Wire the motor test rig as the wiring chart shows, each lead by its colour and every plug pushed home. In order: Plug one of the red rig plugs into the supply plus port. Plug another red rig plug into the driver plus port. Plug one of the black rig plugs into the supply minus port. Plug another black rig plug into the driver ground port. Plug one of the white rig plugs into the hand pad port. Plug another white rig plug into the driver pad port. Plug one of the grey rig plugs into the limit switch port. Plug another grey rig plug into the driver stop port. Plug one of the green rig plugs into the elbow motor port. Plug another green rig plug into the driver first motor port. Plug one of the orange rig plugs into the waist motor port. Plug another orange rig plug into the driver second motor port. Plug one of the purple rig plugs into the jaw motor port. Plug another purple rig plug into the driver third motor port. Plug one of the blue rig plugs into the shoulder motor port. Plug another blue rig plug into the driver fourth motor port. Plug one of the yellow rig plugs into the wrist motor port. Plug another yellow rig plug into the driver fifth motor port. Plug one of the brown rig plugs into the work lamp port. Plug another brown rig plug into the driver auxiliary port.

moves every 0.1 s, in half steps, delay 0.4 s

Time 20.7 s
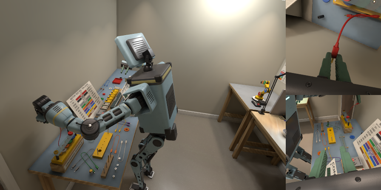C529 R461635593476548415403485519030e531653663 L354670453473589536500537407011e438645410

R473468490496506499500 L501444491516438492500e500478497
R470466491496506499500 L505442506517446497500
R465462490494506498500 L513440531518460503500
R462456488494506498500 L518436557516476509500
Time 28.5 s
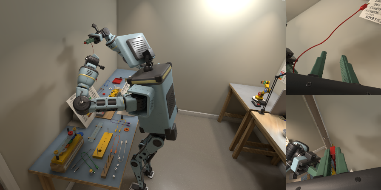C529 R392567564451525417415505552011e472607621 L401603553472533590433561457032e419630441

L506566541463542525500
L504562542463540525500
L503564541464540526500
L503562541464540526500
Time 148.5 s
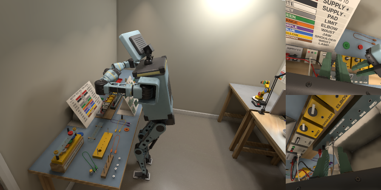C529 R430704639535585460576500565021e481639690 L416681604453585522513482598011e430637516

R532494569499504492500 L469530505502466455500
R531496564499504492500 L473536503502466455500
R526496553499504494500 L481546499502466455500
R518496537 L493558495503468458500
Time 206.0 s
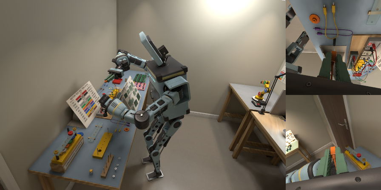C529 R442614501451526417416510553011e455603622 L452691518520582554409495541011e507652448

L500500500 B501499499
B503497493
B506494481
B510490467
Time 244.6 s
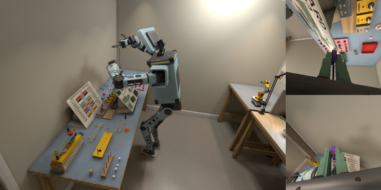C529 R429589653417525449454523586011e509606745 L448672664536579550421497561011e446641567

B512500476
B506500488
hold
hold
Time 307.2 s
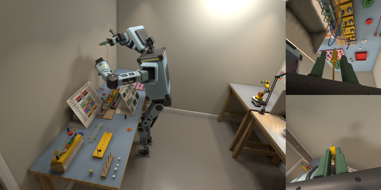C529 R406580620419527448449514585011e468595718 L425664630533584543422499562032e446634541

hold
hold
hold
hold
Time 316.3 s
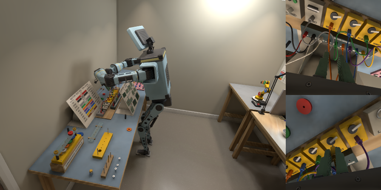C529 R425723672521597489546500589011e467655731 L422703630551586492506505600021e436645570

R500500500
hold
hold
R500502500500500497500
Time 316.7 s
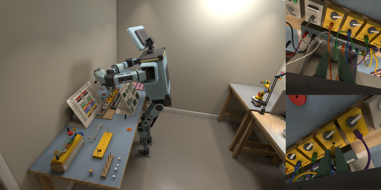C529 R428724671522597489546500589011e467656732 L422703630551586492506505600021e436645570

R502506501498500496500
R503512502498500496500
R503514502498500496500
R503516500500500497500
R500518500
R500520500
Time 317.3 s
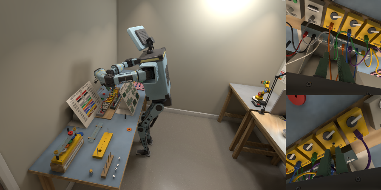C529 R428725671523596488546500589011e467657732 L422703630551586492506505600021e436645570

R500522500
R500524500
R500524500
hold
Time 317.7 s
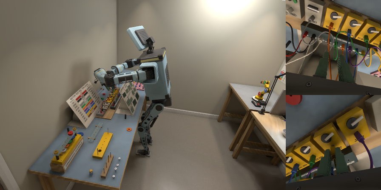C529 R428728671525596487546500589011e468659731 L422702630551586492506505600021e436645570

hold
R500508500500500500500
R500500500500500500510
R500498500500500500500
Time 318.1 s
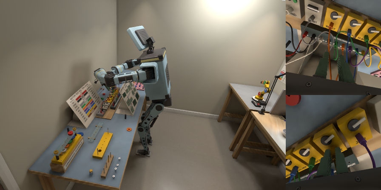C529 R428730671525596487546500589011e468659730 L423703630551586492506505600021e436646570

hold
hold
R500498500
R497492500
R493480503
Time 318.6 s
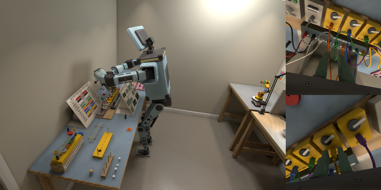C529 R428730671526596487546500589021e468660730 L422703630551586492506505600021e436646570

R489464505
R487448508
R483430510e489460509
R480416511e487452508
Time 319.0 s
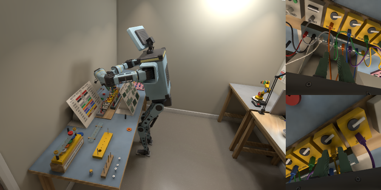C529 R428728671526596487546500589021e468658731 L422703630551586492506505600021e436645570

R480412511e489452505
R481416509e490456503
R485434507
R493458507501502498509 L500498500499500502509
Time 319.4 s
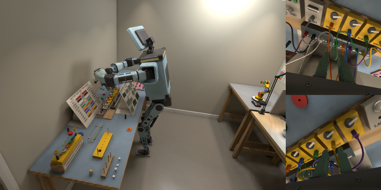C529 R425715673525596487546500589021e466651733 L422703630551586492506505600021e436646570

R498472513500506500500 L497482498502502504500
R504480522502512501500 L496466492505502506500
R511478540502524504500 L495440487511504512500
R514468556504534508500 L491418481515508520500
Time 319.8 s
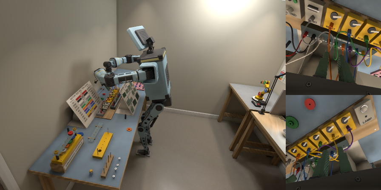C529 R421699675526596487546500589021e464643733 L423703630551586492506505600021e436645570

R519462577506544509500 L487406476519510525500e513448440
R521464588506554509500 L487406474522510528500e518450437
R507478588508560510500 L486416475522510528500e521460439
R486498576508560510500 L487436476518510523500
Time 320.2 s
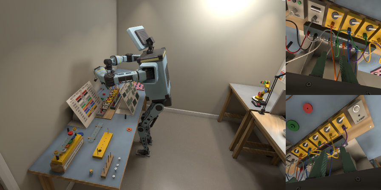C529 R422694681521597485558500582030e468641744 L421693627544590496509500600030e437640562

R455524554508560510500e517498522 L490458483511506515500
R429546535508560510500 L494476491507504507500
R410562520508558510500 L495492497503502502500
R401570511508556510500
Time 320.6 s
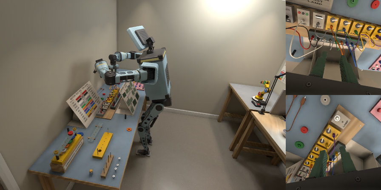C529 R425688699507599485585502552030e478638761 L418674622524597508518488598030e441631549

R404568508509552511500 L500500500
R414562508508548510500
R435546506506536509500
R459530503504522508500 L500500500
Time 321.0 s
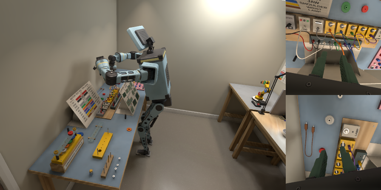C529 R409698706494599490599507510030e474642754 L417669620519597512521484597030e442630547

R480514501502510504500
hold
hold
hold
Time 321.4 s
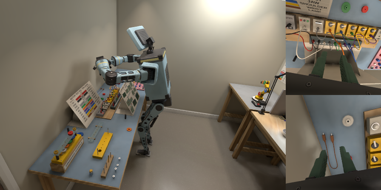C529 R393710708486599497597513480030e469646743 L417669620519597512521484597030e442630547

R498512499
R498524496
R499540492e496514488
R499552487e498520482
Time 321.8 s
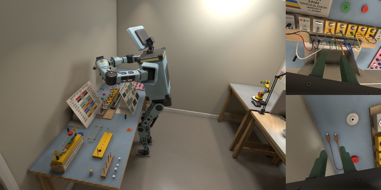C529 R391711708485599498596514477030e468647742 L417669620519597512521484597030e442630547

R499560487e499526477
R498556489
R501546491
R499528494
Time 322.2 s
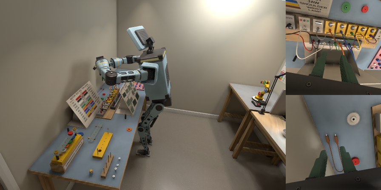C529 R391717707485599498596514477030e468650739 L417670620520597512521484597030e442630547

R500514497
hold
hold
hold
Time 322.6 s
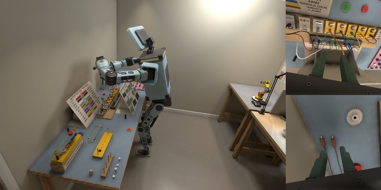C529 R391728705485599498596514477030e468655735 L417669620519597512521484597030e442630547

R498512506500502500492
R496524509
R496538512
R496546512499502502500
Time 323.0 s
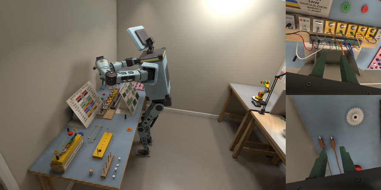C529 R391729705485599498596514478030e468655735 L417669620519597512521484597030e442630547

R496546509
R495536507
R496524502502500501500
R497516500502500501478
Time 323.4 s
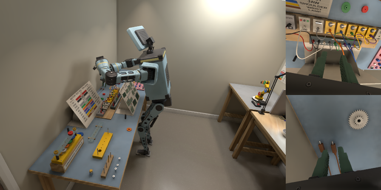C529 R390736707485599498596514476022e468659731 L417669620519597512521484597030e442630547

hold
hold
hold
R500498500
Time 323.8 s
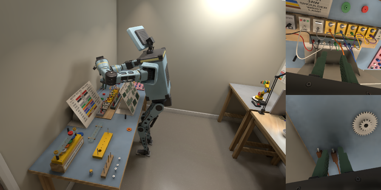C529 R389743708484599499596515476017e468662727 L417669620519597512521484597030e442630547

R503486500 L499496504502500501500
R503468500 L500490510504502505500
R507440500 L501482516506504509500
R512418501499500502500e503456558 L501478523509504511500
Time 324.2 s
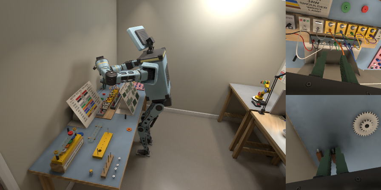C529 R389742708484599499596515476011e468662727 L417669620519597512521484597030e442630547

R508398506501498506500 L502472528511504515500
R506390512502498511500 L501468533513506516500
R499386522503496520500 L502464536515508518500
R493386531503496527500 L502462538515508520500
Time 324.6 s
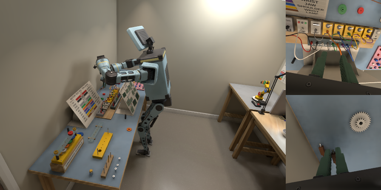C529 R391731708483599499596516476011e469656737 L417666624514598516524481595030e442629547

R488386538505494531500e530446565 L501458540515508520500
R485386538506494533500e532448559 L500458542515508520500
R484386540506494533500e534454553 L501458540518508520500
R487388540506494533500e536462550 L503460541518508520500
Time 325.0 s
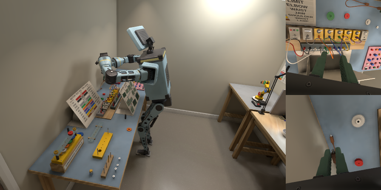C529 R391706712469595501593530479011e473645751 L418658631502597525531475592030e442627548

R485384538506494536500e537462545 L501458540517506522500
R487384540506494536500 L503458541515506520500
R490384535506494533500 L503456541517508522500
R496388527504492532500 L503454544518510523500
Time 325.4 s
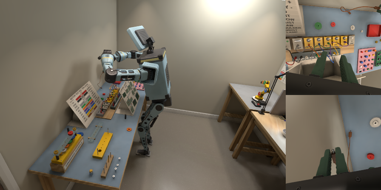C529 R388682721446584503583553485011e480635763 L418649640489592537541470586030e442624549

R507390507501486533500 L503448548520510524500
R522398486498480530500 L504442554520510527500e494484515
R539402466496474529500e543480533 L505434559524510532500e495482518
R550406450496468527500e543480530 L507428563526512533500e494486523
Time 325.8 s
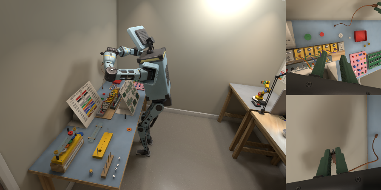C529 R386657728426568503567574492011e488628771 L418640649477584549551467580030e441622551

R556406442496466527500e542486527 L507424566527512534500
R558410438494464525500e537488521 L507426566527512534500
R559410437494464525500e533488519 L507426566527514534500
R558408438494466525500e527486514 L508424565526514536500
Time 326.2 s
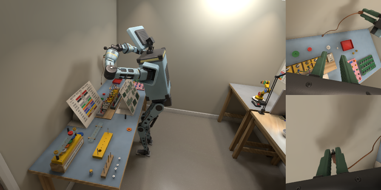C529 R393635722414550487550587501011e497624778 L419626662465568565564467569030e439619555

R555418443494468523500e522490511 L507432559524512532500
R549426451495472521500e517490507 L508438552522510528500
R537444465496480517500 L506454536518506520500
R523468477498486510500 L504476522511504512500
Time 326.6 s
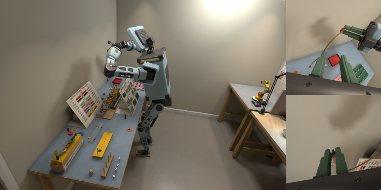C529 R406615708413532463531595508011e504621782 L421610676458543580578473556030e437618563

R511480488498492506500 L502486511
hold
hold
L498500499
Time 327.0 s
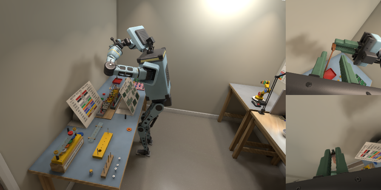C529 R414603700416520449518598510011e506620783 L422600685457526586585480549030e436618568

hold
hold
hold
hold
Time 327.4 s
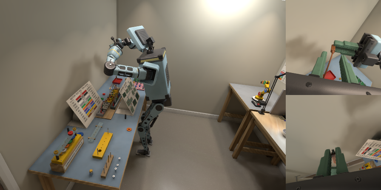C529 R415602700417519448517598510011e506620783 L422599685457526586585480549030e436617568

hold
L496504509
L491506520501500498500
R500500500 L484510530502502497500
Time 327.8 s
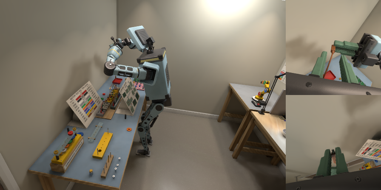C529 R415602700417519448517598510011e506620783 L422599685457526586585480549030e436617568

L481512538502502497500
L481512538
L484508533501500498500
L491506520
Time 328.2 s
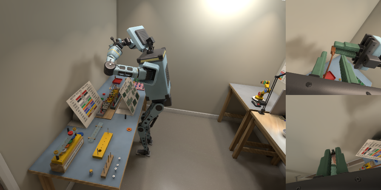C529 R415602700417519448517598510011e506620783 L420600689457525587585478548030e435618572

L496504509500500500470
L498502503
hold
hold
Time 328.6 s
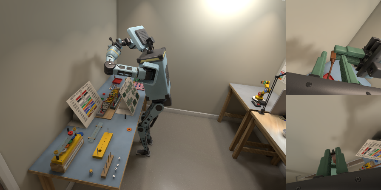C529 R415602700417519448517598510011e506620783 L417602696458525587585477547030e434620577

R500500500500500500521
hold
hold
hold
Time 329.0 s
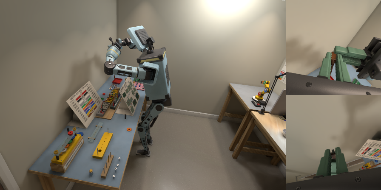C529 R415602700417519448517598510011e506620783 L417602696458525587585477548011e434620578

R502500501
R510498507
R521496515
R534500521499500494500 L500498500
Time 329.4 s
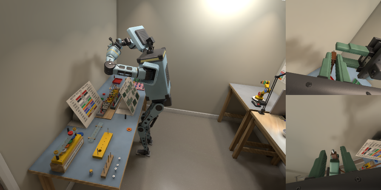C529 R415602700417519448517598510032e506620783 L417602696458525587585477548011e434620578

R542510527500500490500
R536532528501500478500
R524556524499502467500
R510580517498502457500
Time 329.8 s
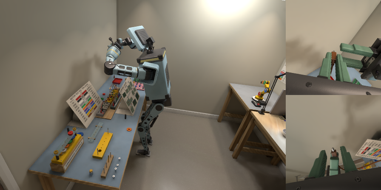C529 R419602702417521448518598509032e511620785 L417602696458525587585477547011e434620578

R502596511499502450500
R499602509498502447500e482506495
R500602510496502446500e479504492
R501600506499502446500e471504489
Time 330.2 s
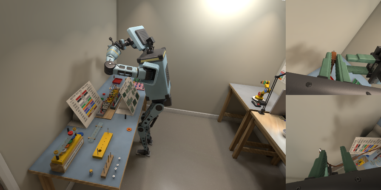C529 R425613708423538449540591508032e516621787 L417602696458525587585477548011e434619578

R503600500499502446500
R503600485498504447500
R503598468498504447500
R505596447498502447500
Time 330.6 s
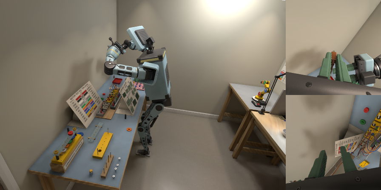C529 R425635710443564448572569506032e512622786 L417602696458525587585477548011e434620578

R506596436498502447500e425514454
R506588436500502451500
R505576440498502457500
R505556455499502467500
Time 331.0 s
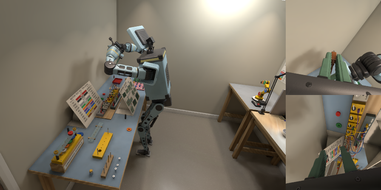C529 R426656703471580448594535503032e499626780 L417602696458525587585477548011e434619578

R504538471499502480500
R502516487500502490500
R501504496500500497500
hold
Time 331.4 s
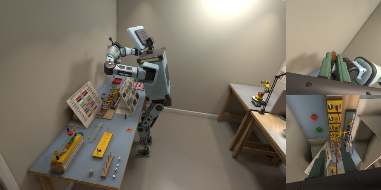C529 R427673690498585447600504502032e486631770 L416602696458525587585477548011e434620578

R500500500
hold
hold
R499504494499502502500
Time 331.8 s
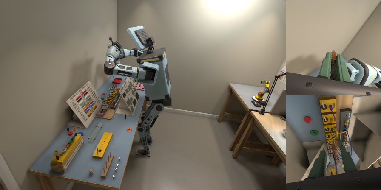C529 R427675689501585447600500501032e484632768 L417602696458525587585477548011e434620578

R500512486498504503500
R501522474495506504500
R498530464494510505500
R498532462495508504500e493512493
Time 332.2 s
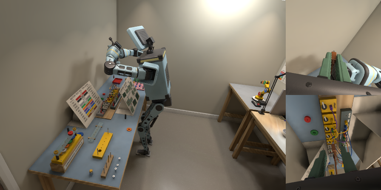C529 R427675688500585447600500501032e484632768 L417602696458525587585477548011e434620578

R497528469498506503500
R498520479
R501514488
R499508494
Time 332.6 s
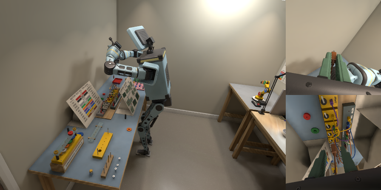C529 R427681681495583444600503495032e483635767 L417602696458525587585477548011e434620578

R500502497
hold
R500500500500500500468
hold
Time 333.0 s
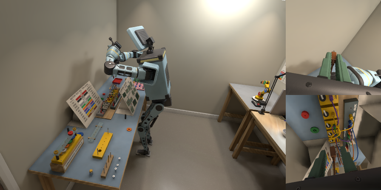C529 R427684678493582444600504494032e482636766 L417602696458525587585477548011e434620578

hold
hold
hold
hold
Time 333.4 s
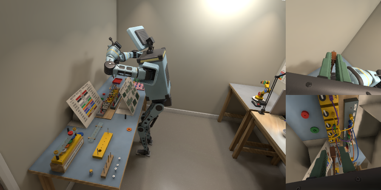C529 R426684678493582444600504494014e482636766 L417602696458525587585477548011e434620578

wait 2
B500499498
B501495487
B502489470
R501500506497500500500 B502483454
R501500506 L501502508500500500500 B503481448
B503483453
